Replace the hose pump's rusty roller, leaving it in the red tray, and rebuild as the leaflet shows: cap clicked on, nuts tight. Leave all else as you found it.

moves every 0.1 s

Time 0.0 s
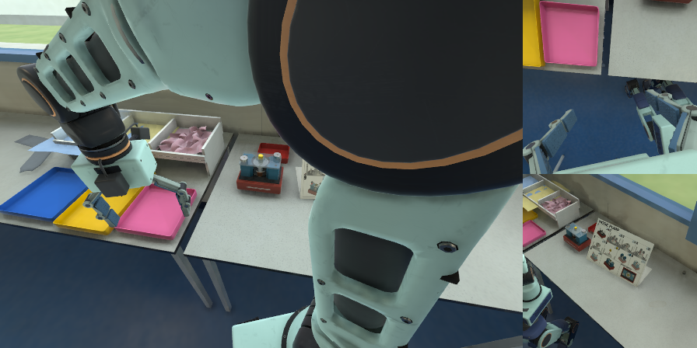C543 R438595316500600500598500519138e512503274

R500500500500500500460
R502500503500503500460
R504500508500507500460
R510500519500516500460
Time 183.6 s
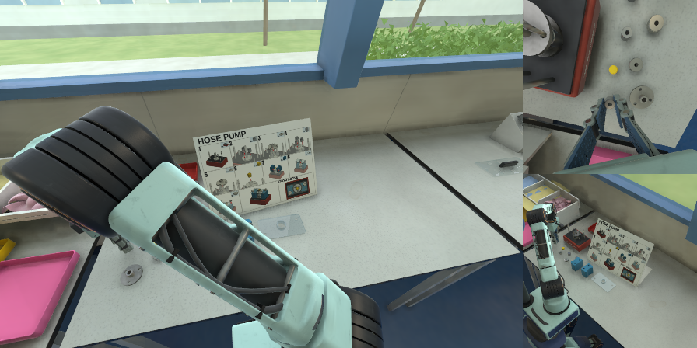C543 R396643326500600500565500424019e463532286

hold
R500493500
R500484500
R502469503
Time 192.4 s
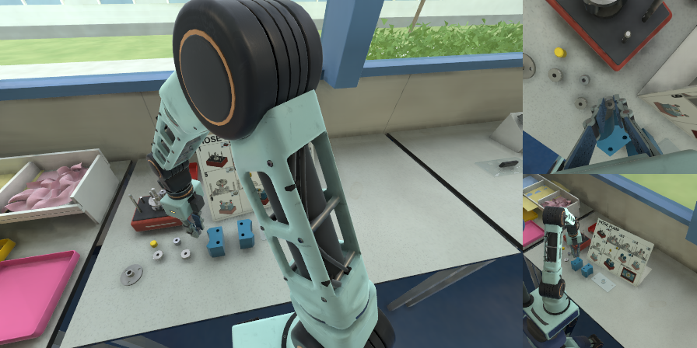C543 R447643339500600500533500595018e496513296

hold
hold
hold
R500492500
R499482500
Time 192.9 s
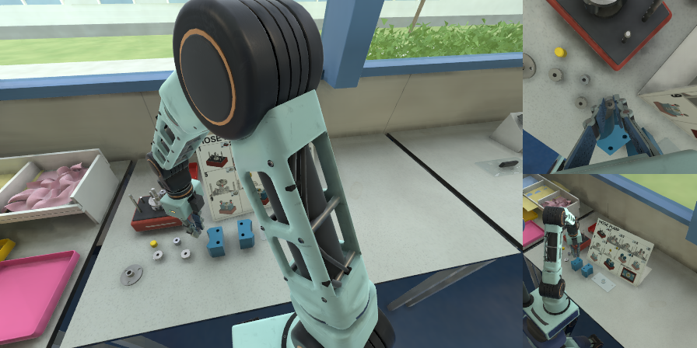C543 R447642338500600500533500595018e497513296

R496466502
R492455505
R484450509
R476450514
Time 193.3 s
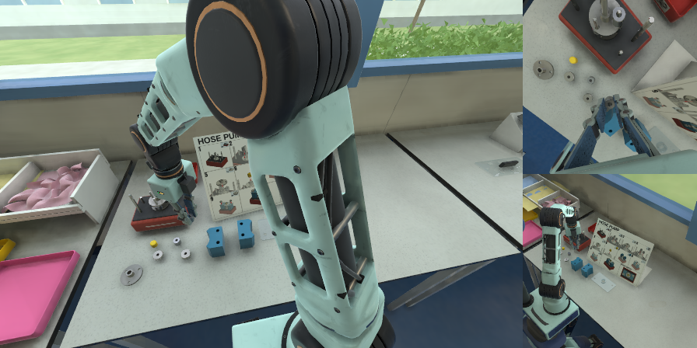C543 R443624341500600500533500594018e501510291

R467459520
R459468525e475514515
R452479529
R450489530
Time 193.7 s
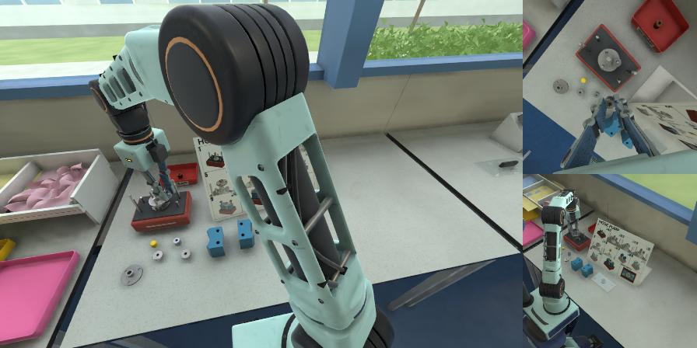C543 R426609351501600499533500594018e492515297

R450497531
R455502527
R468506519
R481509512
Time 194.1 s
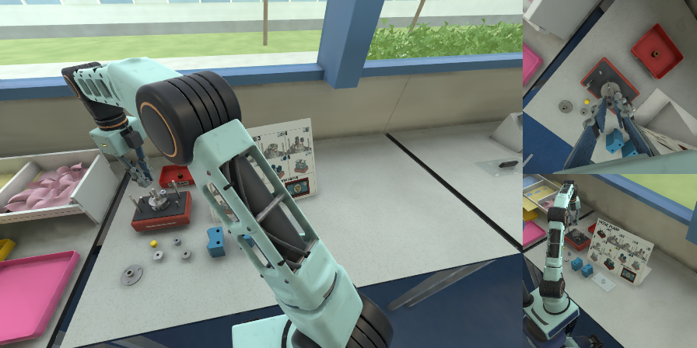C543 R408609361501600499533500594018e477531308

R491506506
hold
hold
hold
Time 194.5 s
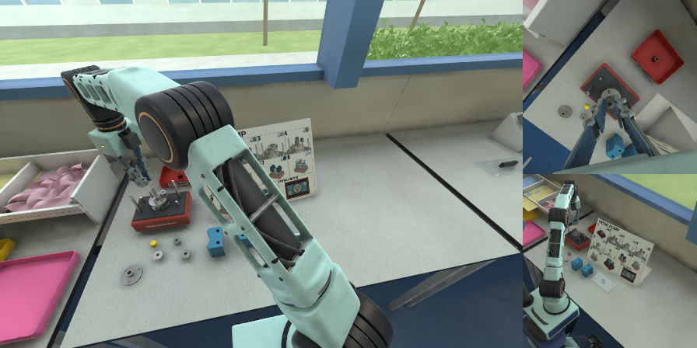C543 R406611363500600500533500594018e475533309

R499507499
R498513499
R498519499
R500521500
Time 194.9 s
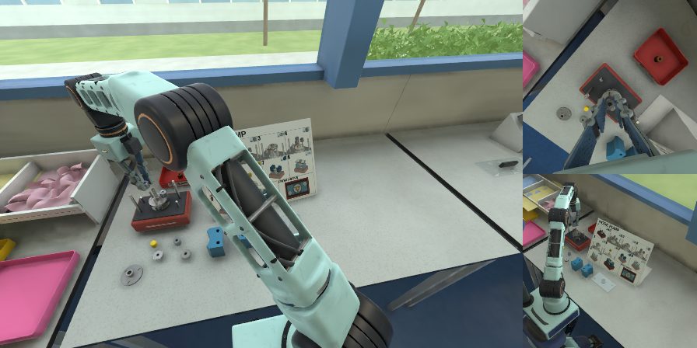C543 R405615363501600500533500594018e475534310

R500517500
R500511500
R500511500
R500514500
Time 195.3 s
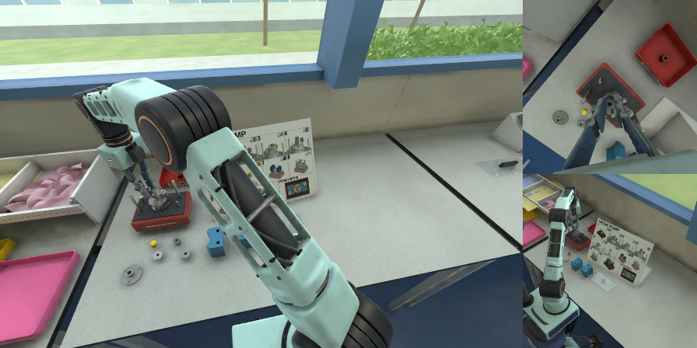C543 R405622363500600500533500594018e474535310

R500514501
R500512500
R500508500
R500504500
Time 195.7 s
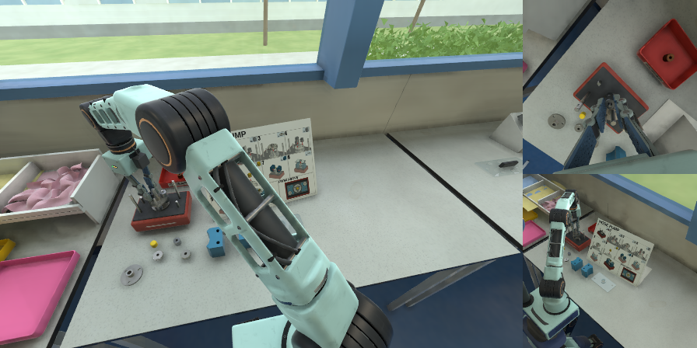C543 R406627363500600500533500594018e473536311

hold
hold
R500500500
R500500500500500500514
R500499500
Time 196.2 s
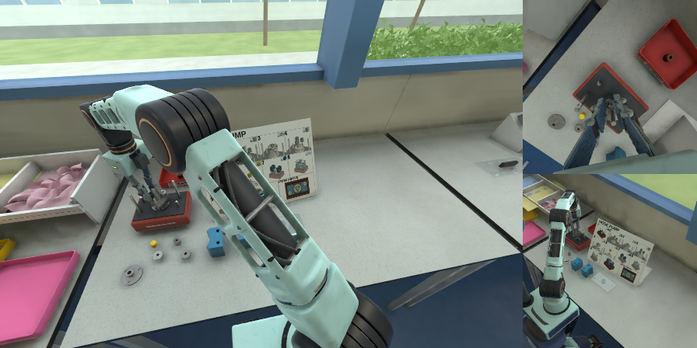C543 R406627363500600500533500594022e473536311

hold
hold
R500499500
R500492500
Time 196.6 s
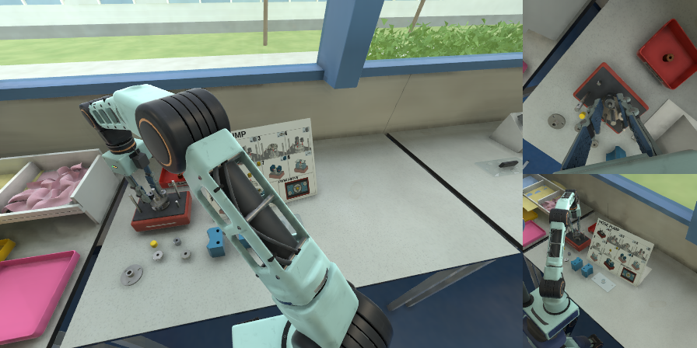C543 R406626363500600500533500594032e474536311

R500482500
R500472500
R501467499500501500500
R504469495500506500500
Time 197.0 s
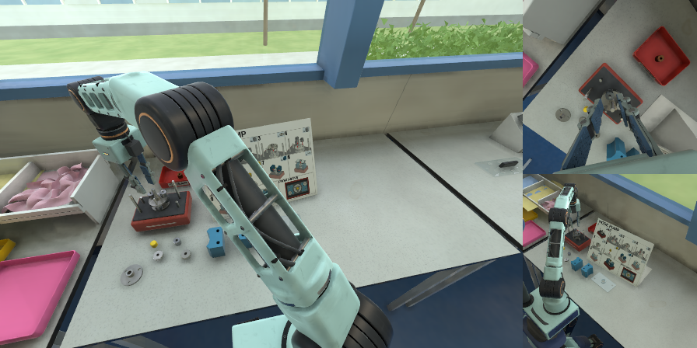C543 R406614362500600500534500594032e475533309

R510478487500513500500
R520487475500525500500
R529495464500537500500
R535505457500544500500
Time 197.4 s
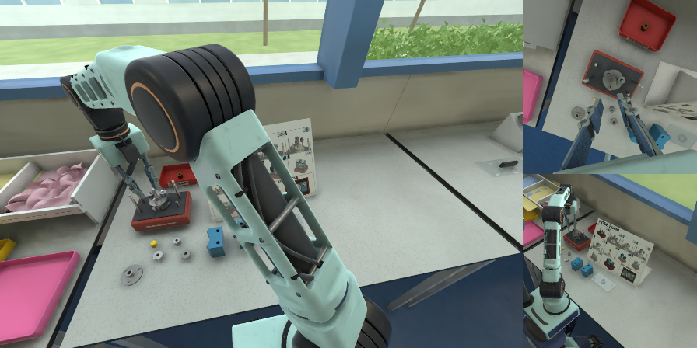C543 R416610350500600500571500570032e482522300

R536517456500545500500
R530532463499538500500
R524545471499530500500
R515553482499519499500
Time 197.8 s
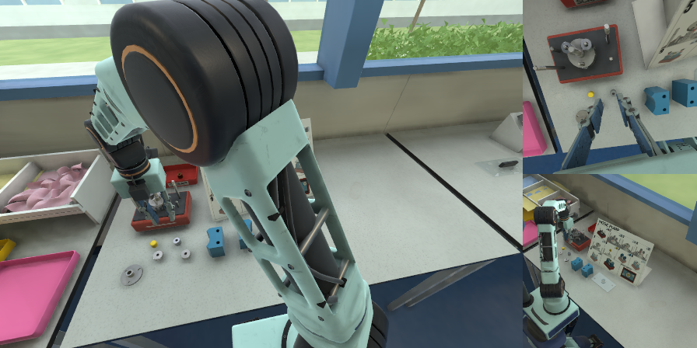C543 R428625335499600500597500526033e490513288

R508553489499511499500
R504541495
R502525498500502500500
R500512500
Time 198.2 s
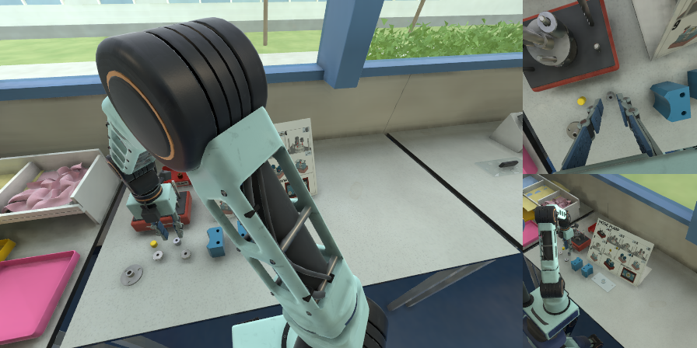C543 R430641333500600500598500518032e485516291

hold
hold
hold
hold
R501505499
